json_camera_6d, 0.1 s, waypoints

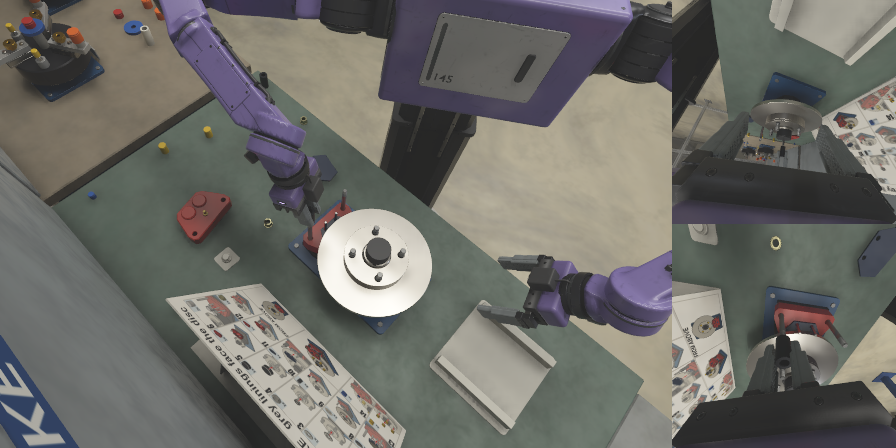R -52 -20 799, 19 52 84, 40 -82 41, 21. L 286 112 728, -59 3 81, -51 76 -40, 94. Base. Camera 888, 5 -44 -90
{"right": {"position": [-0.052, -0.020, 0.799], "rotation": [-0.896, -0.257, 0.361, 0.401, -0.817, 0.414], "gripper": 0.021}, "left": {"position": [0.286, 0.112, 0.728], "rotation": [0.630, 0.645, 0.432, -0.507, 0.763, -0.401], "gripper": 0.094}, "base": [0.000, 0.000, 0.000]}

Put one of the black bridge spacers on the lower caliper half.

{"right": {"position": [-0.052, -0.019, 0.800], "rotation": [-0.895, -0.260, 0.363, 0.405, -0.815, 0.414], "gripper": 0.016}, "left": {"position": [0.287, 0.111, 0.728], "rotation": [0.630, 0.646, 0.432, -0.507, 0.763, -0.402], "gripper": 0.094}, "base": [0.000, 0.000, 0.000]}
